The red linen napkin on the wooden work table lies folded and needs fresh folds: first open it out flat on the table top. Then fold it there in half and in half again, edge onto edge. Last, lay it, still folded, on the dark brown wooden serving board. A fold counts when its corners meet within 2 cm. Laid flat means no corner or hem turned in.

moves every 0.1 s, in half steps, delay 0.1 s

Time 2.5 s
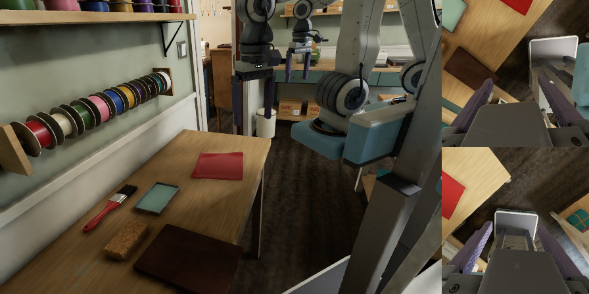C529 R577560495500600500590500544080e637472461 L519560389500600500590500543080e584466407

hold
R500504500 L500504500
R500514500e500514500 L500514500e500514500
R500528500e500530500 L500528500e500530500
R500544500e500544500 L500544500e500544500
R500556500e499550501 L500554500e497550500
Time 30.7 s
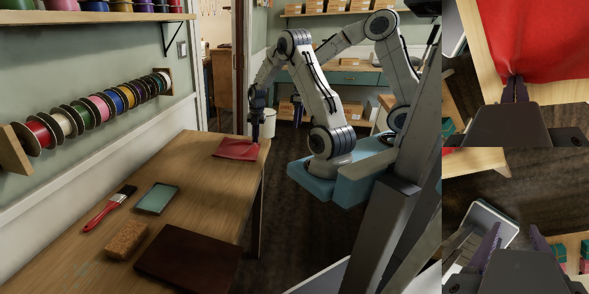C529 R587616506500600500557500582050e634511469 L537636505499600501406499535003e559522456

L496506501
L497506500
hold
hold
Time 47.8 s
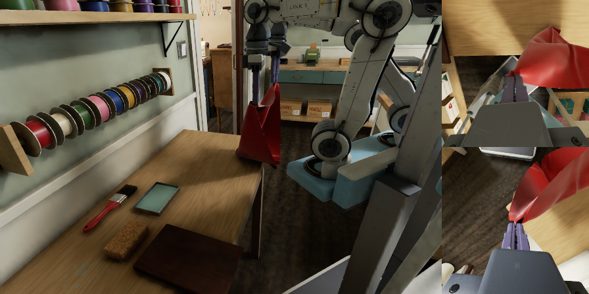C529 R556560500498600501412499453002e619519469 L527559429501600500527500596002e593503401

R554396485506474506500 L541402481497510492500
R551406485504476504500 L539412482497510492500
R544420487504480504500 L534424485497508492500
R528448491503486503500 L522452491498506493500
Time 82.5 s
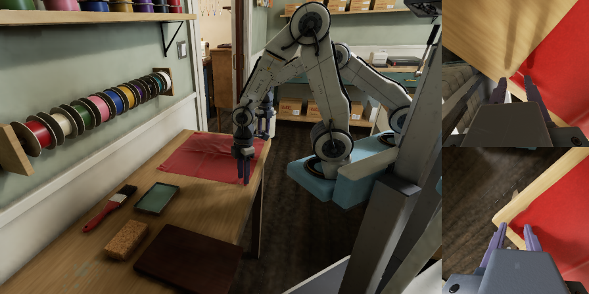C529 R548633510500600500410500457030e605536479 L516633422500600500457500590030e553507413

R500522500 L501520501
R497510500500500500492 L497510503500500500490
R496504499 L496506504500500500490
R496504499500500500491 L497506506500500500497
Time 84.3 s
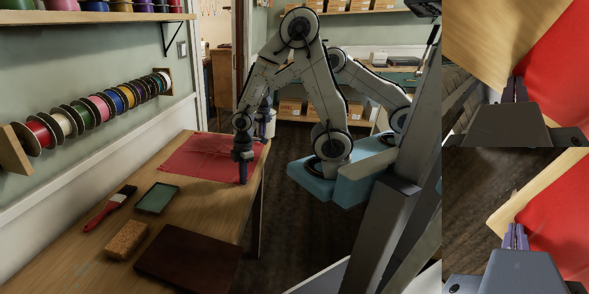C529 R546634510500600500409500459002e604537478 L516634425500600500455500589002e553507414

R504410496500524500500 L518410501500474500500
R510412496500528500500 L524412498500468500500
R513414496500532500500 L530416498500462500500
R514418497500534500500 L532418495500458500500
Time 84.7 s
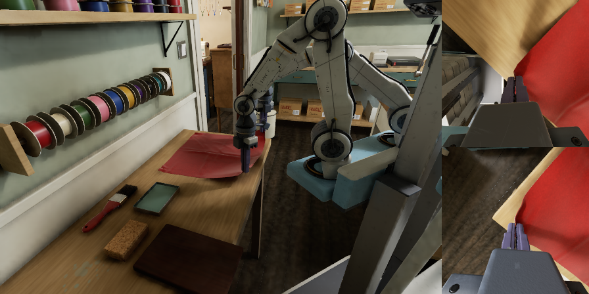C529 R547619509499600500404500473002e609530476 L519619425500600500440500580002e571502409

R516422498499534499500 L535422495501456499500
R518428498499534499500 L538428492500456497500
R520436497499534499500 L538436492497458494500
R518444495501534499500 L537444494496458493500
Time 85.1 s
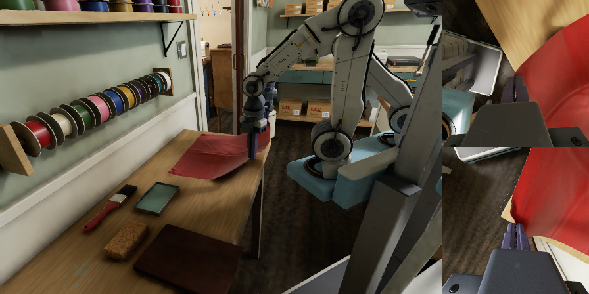C529 R550605508500600500400500494002e613525474 L525605424500600500421500562002e586502405

R517450497501534499500 L535450492494458492500
R517456497500532500500 L535456492496458490500
R517460497500530500500 L534462494497462492500
R511474497500522500500 L523474497497474494500
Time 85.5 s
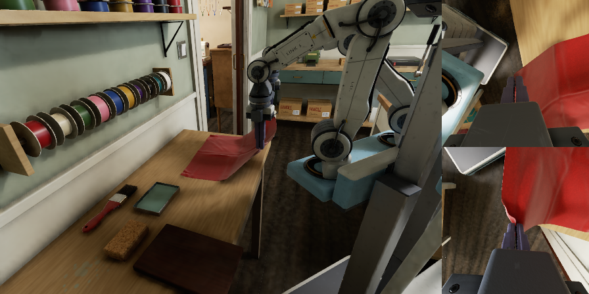C529 R553597508500600500401500512002e616522473 L531597422505600498409505542002e591503403

hold
hold
hold
hold
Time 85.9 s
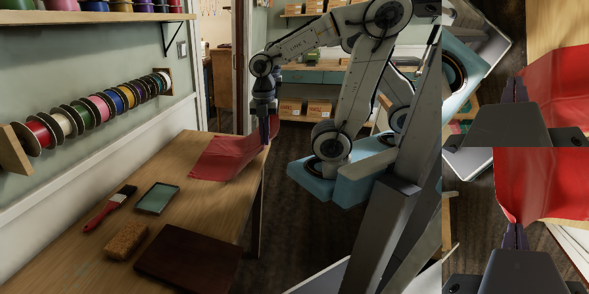C529 R554594507500600500402500522002e618521472 L534594422507600497405508531002e594503402

hold
hold
R476500505501506504500 L470500505500492500500
R449502512503514511500 L441502512500484503500
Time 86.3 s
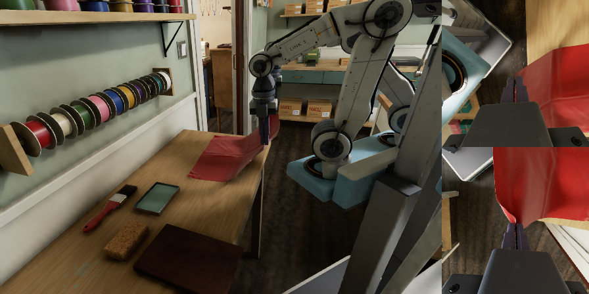C529 R554594507500600500402500522002e618521472 L534594422507600497405508531002e594503402

R424504518505522518500 L410504518500478503500
R413504521506528520500 L399504521500474503500
R404510524506530523500 L390510522500472503500
R401518524507530524500 L389518523499470504500
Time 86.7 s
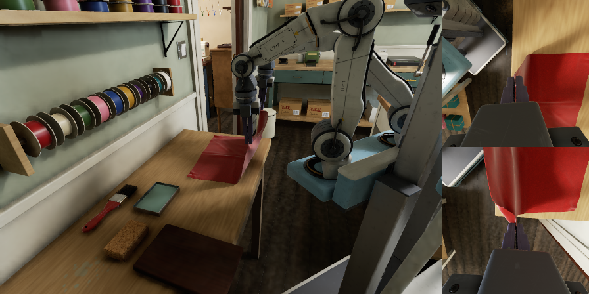C529 R538595511489599505408488537002e611528474 L516595426506600498401507516002e576502408

R404530524505530527500 L394530523499468504500
R406538523503532528500 L400540523499466504500
R408550523502532530500 L404550524500466506500
R410556524502532530500 L410558524500466506500
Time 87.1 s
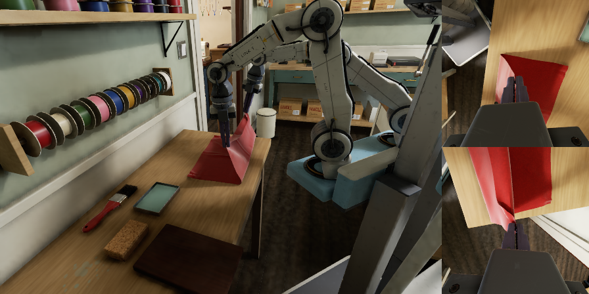C529 R522601516474596511420473553002e604536476 L497601430505600498400505496002e558505413

R416562524502532530500 L414562523500468506500
R420566523500532528500 L420566523500468506500
R423572522499530530500 L423572520501468504500
R424576521498530531500 L425578520501468504500
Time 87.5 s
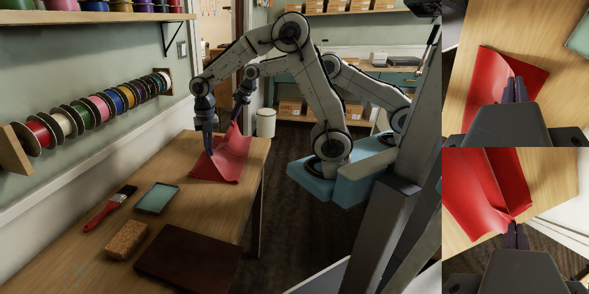C529 R509611519463591517435461566002e599543477 L484611434503600499402503478002e546510416

R431576520496528530500 L431576520500468503500
R439568517498526528500 L439570517500470503500
R451556514498520523500 L452562512500476503500
R461544509497514517500 L461554509501482504500
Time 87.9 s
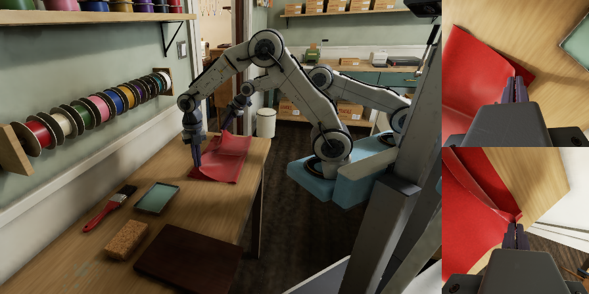C529 R497624523450584523455453576002e594554479 L472625437502600500408502460002e531519420

R469534509497512514500 L469548509500486503500
R475530506497510514500 L473544508500488503500
R483520506499508510500 L483530506
hold
